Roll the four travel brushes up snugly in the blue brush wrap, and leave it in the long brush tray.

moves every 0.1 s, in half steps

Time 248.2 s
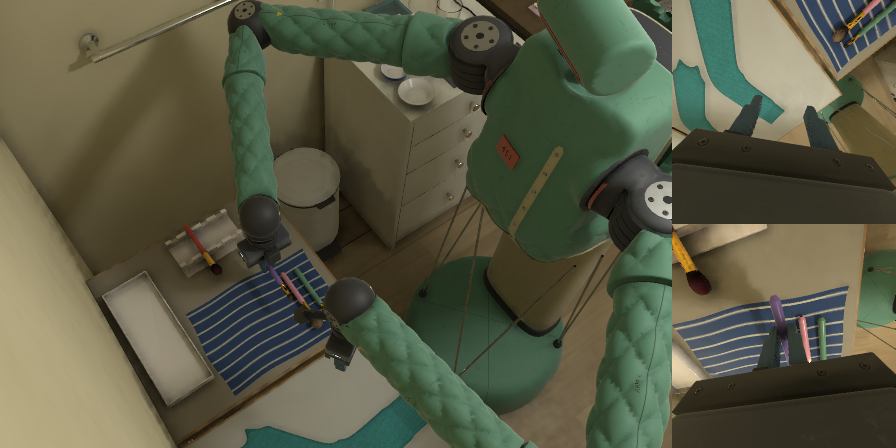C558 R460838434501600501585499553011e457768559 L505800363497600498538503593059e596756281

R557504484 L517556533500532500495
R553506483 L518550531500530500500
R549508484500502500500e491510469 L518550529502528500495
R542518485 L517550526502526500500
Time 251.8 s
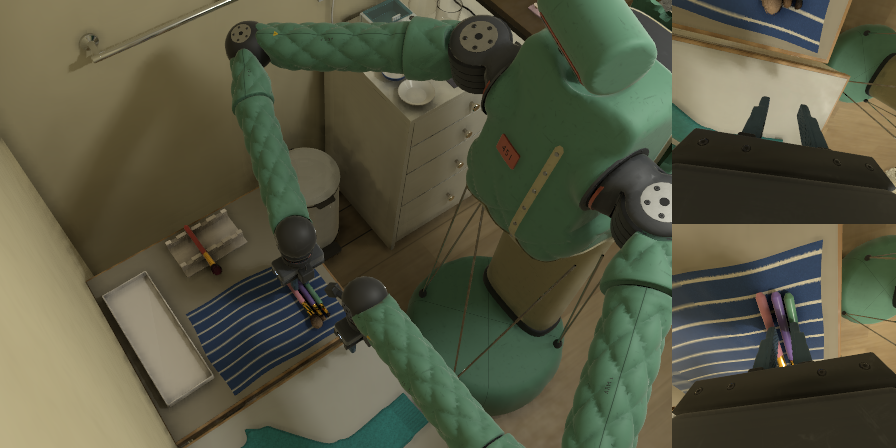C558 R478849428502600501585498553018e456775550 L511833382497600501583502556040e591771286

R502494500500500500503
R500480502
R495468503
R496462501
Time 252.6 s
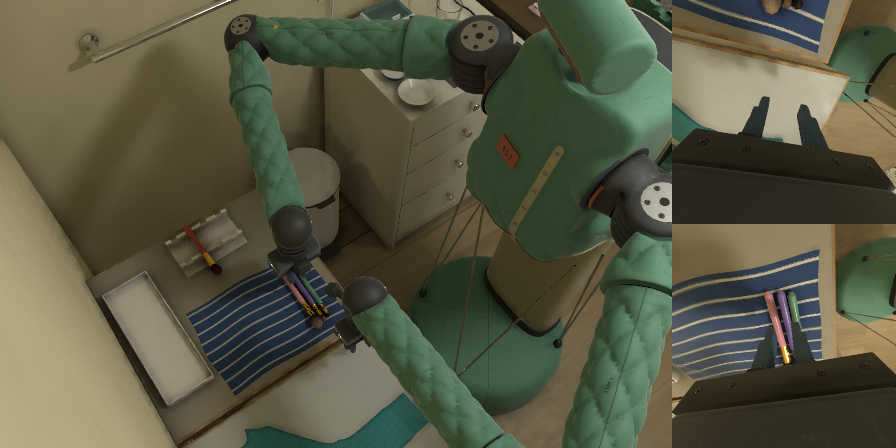C558 R476841429502600500585498553021e455771552 L511833382496600501583502556040e591771286

hold
R504498499
R504498499502500502497
hold
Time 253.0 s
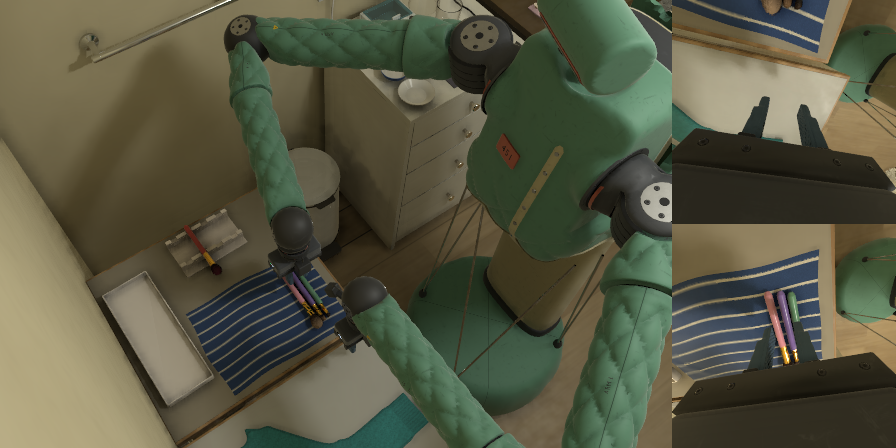C558 R476841429501600501585499553025e455771551 L511833382497600501583502556040e591771286

R502496498500500500500
hold
hold
R497494505500506500500
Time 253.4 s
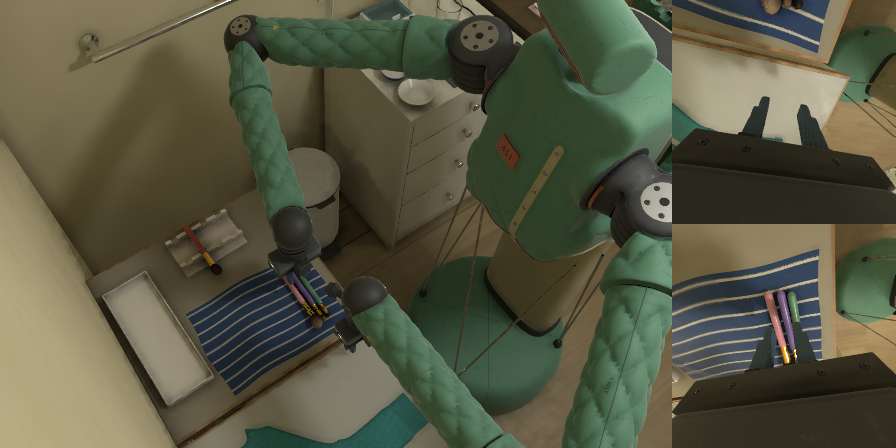C558 R476841429501600501585498552024e455771551 L511833382497600501583502556040e591771286

R491490510500516500500
R484484515500524500504
R477478519500532500500
R473476520500534500500
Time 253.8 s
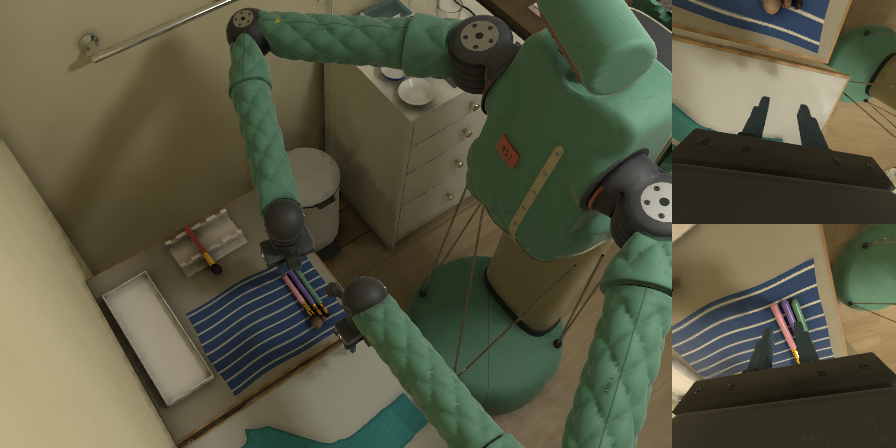C558 R472838433502600500594498534028e457770556 L511833382496600501583502556040e591771286

R473478519500534500500
R476480517500534500500e503490513
R478482517502536500500
R476484517502536502500 L502496498
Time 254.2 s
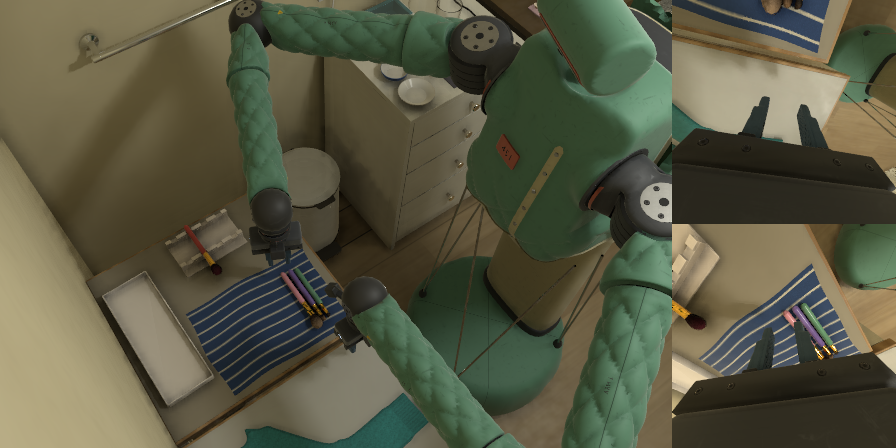C558 R467835437502600500599498512028e458768561 L511833382497600501583502556040e591771286

R476486517500534502505
R476486515500534500500
R476486515500536500500
R476490515500536500497
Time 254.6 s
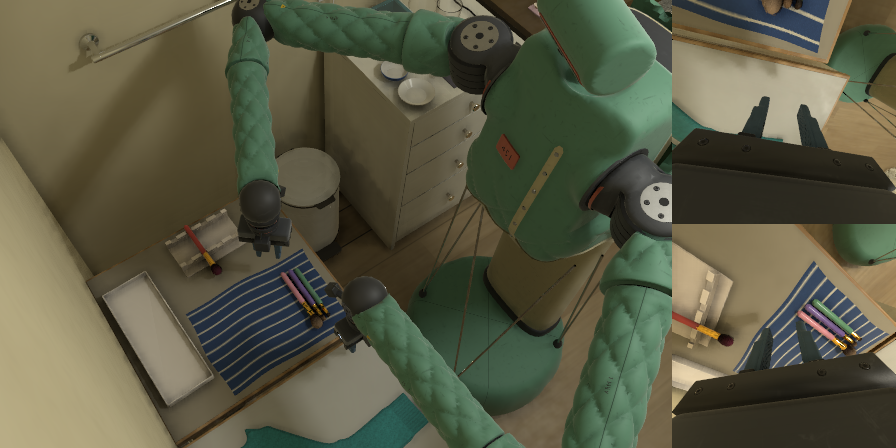C558 R461832442502600499598498482033e460767565 L511833382496600501583502556040e591771286

R476492515500534500500
R476492515500534500500
R476492513502534500500
R475492513502534502500e500494500
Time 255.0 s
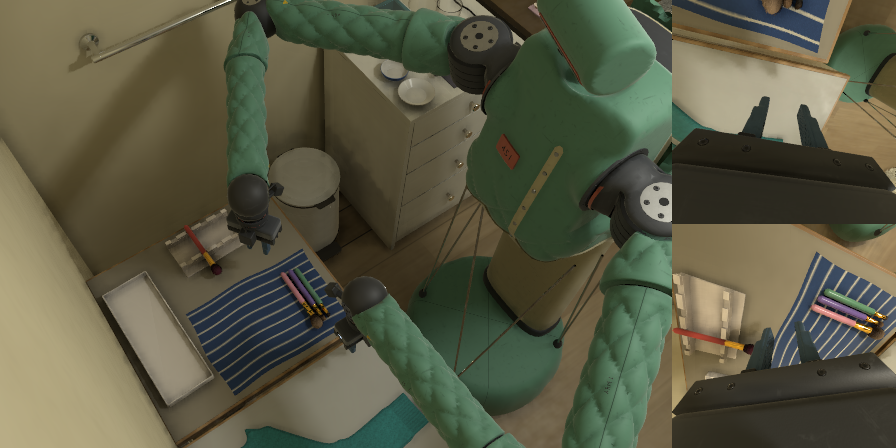C558 R455831445502600500590498457030e461766568 L511833382496600501583502556040e591771286

R475492511500534502500
R475490509500534500500
R477490509500534500500
R477492509500534500500
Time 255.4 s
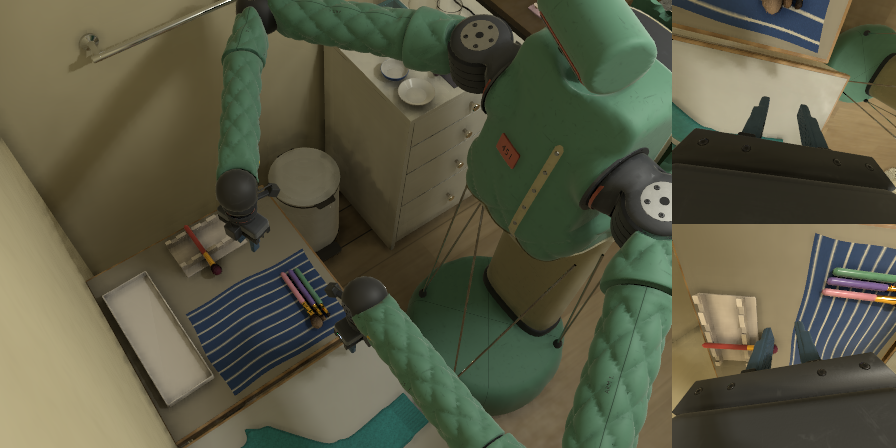C558 R451830447501600499578498438030e462765570 L511833382497600501583502556040e591770286

R477494509500534500500
R477494509500536500500
R479494510500536502500
R477494509500534502500
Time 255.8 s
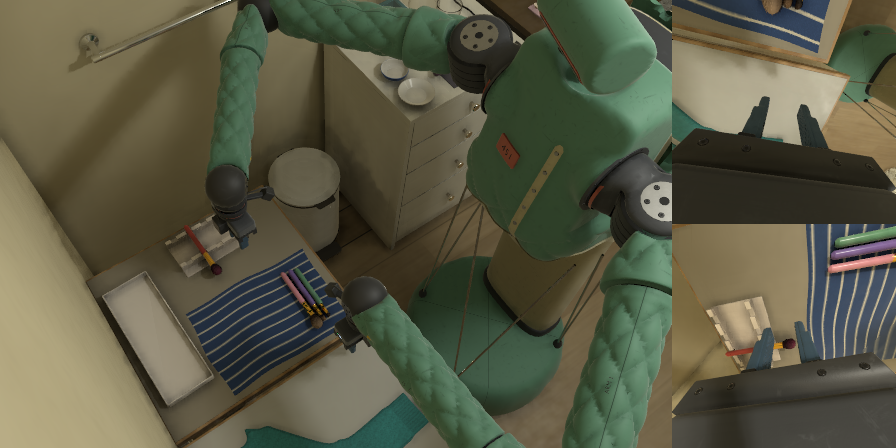C558 R445829450501600498556498417030e463765572 L511833382497600501583502556040e591770286

R475494509500534500500
R477496509500534500500
R477496509502534500500e495498493
R478494507502534500500
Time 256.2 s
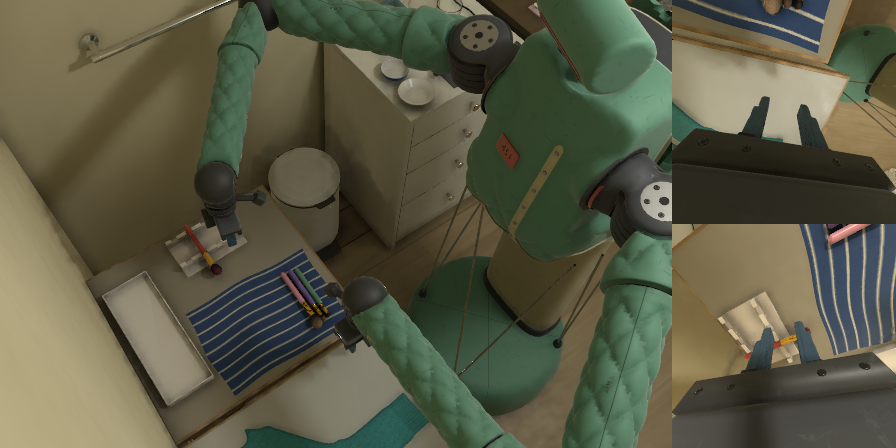C558 R440829452501600499533499406030e463765573 L511833382497600501583502556040e591770286

R478494507500534500500
R477496509500534500500
R477498509500534502500
R475498509500536502500
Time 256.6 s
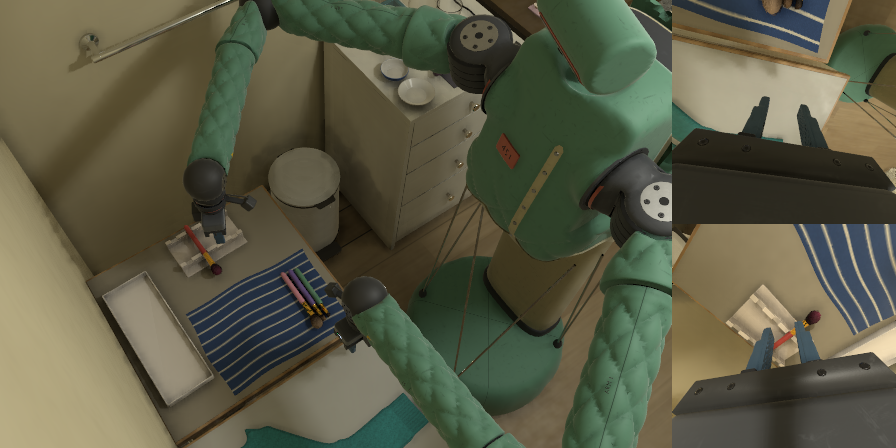C558 R435829454500600498507498400030e464765574 L511833382496600501583502556040e591770286

R473498510500536500500
R473500512500534500500
R473502510500532500500
R471502510500534500500
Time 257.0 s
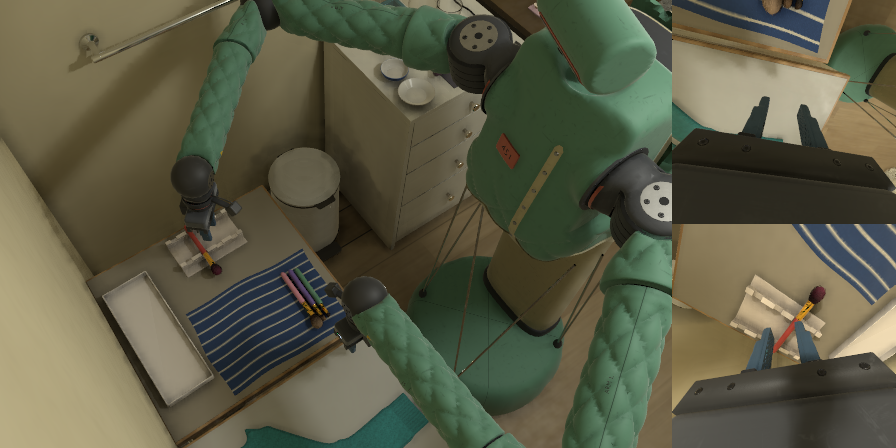C558 R429830456500600498481498402030e464765575 L511833382496600501583502556040e591771286

R471502510500534500500
R473504510502534502500e494502488
R473506510502534502504e494502488
R475506511500536500500e494506488
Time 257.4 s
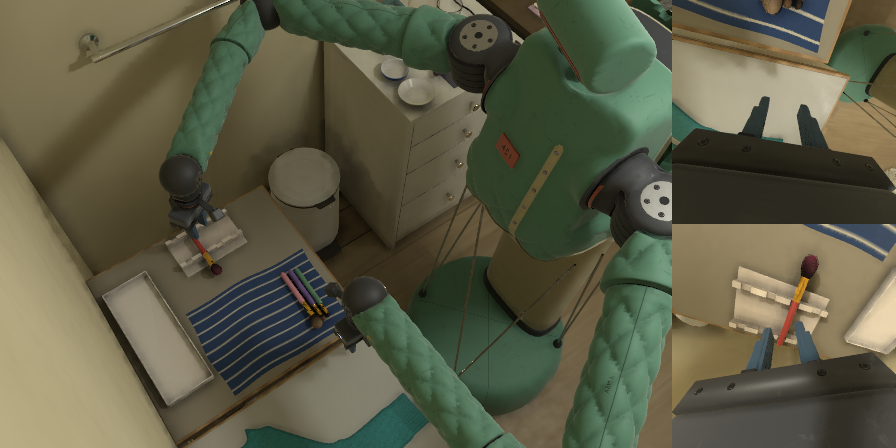C558 R423831458499600499456499410034e464765575 L511833382496600501583502556040e591770286

R479508512500534500500
R484508509500534500497
R488510506500534500500
R493510505500536502500
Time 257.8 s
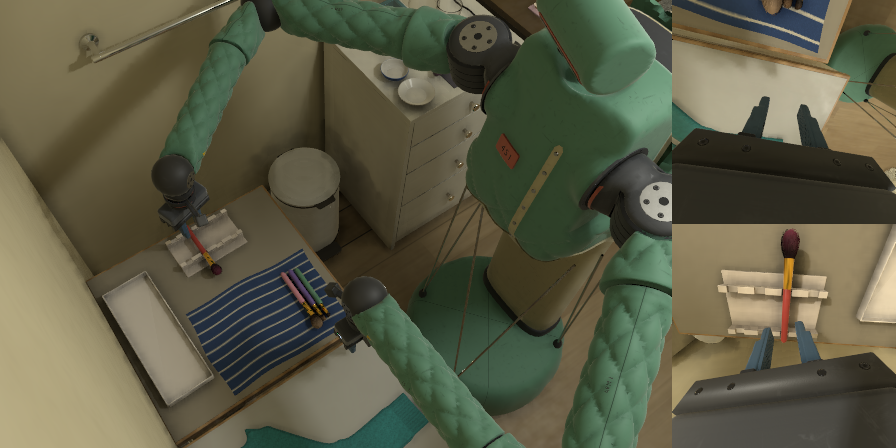C558 R419834459500600499436499423031e465766575 L511833382496600501583502556040e591771286

R497510503500534502500
R500514502500528500500
R500520500500524500500
R502520498500518500500
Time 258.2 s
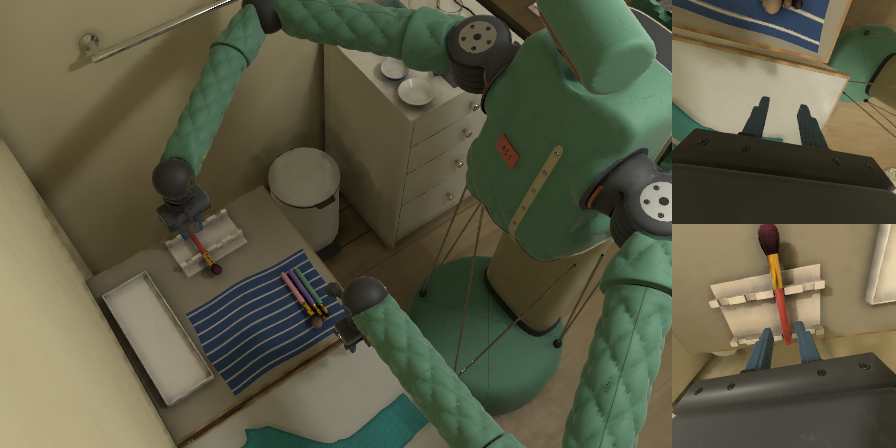C558 R419839459499600499420498440031e465768575 L511833382496600501583502556040e591771286

R502516500500512500500
R502506500500506500500
hold
hold
R505504497500500500503
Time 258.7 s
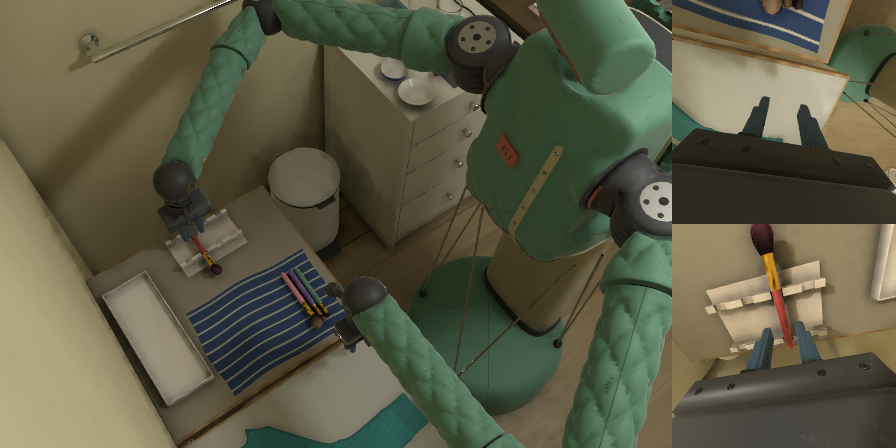C558 R419841459499600499417499444031e465769575 L511833382497600501583502556040e591771286

R505514497
R503522497
R505524497502500502497
R507522497
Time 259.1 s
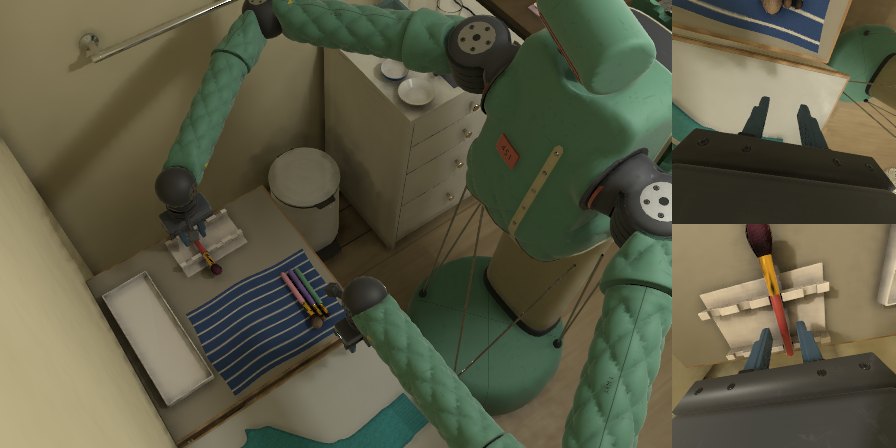C558 R419845458499600499417499444031e465771574 L511833382497600501583502556040e591771286

R506516499500500500497
R504508501
hold
hold
